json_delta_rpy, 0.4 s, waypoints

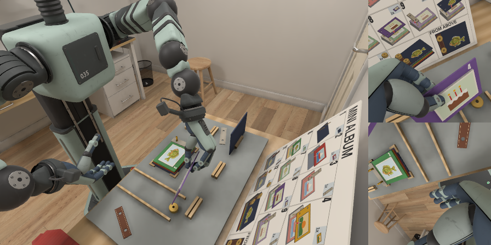R 356 -241 168, -6 100 0, 0 0 -100, 81, tips 13 -11 103, 17 89 104, 3 90 106, -11 90 102. L 559 -171 124, -26 -46 -85, -97 10 24, 0, tips 14 -32 104, 16 -45 105, 4 -44 105, -10 -43 102. Base. Camera 709 -464 534, -37 68 -63, 91 42 -8

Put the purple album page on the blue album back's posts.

{"right": {"position": {"x": 5.4, "y": 3.0, "z": 0.2}, "grip": 0.87, "thumb": {"thumb_x": 0.0, "thumb_y": 12.2, "thumb_z": 1.1}, "index": {"index_x": 0.0, "index_y": -7.0, "index_z": 1.0}, "middle": {"middle_x": 0.0, "middle_y": -7.0, "middle_z": -1.0}, "ring": {"ring_x": 0.0, "ring_y": -7.0, "ring_z": 0.0}}, "left": {"position": {"x": -24.7, "y": 35.4, "z": 11.9}, "rotation": {"roll": -0.8, "pitch": 23.0, "yaw": 5.0}, "thumb": {"thumb_x": 1.3, "thumb_y": -16.4, "thumb_z": -6.9}, "index": {"index_x": 0.0, "index_y": 10.5, "index_z": -4.3}, "middle": {"middle_x": -0.4, "middle_y": 3.7, "middle_z": -2.0}, "ring": {"ring_x": -0.1, "ring_y": 1.6, "ring_z": -0.6}}, "base": {"forward": -0.1, "left": -0.2, "turn_left": 0.0}}
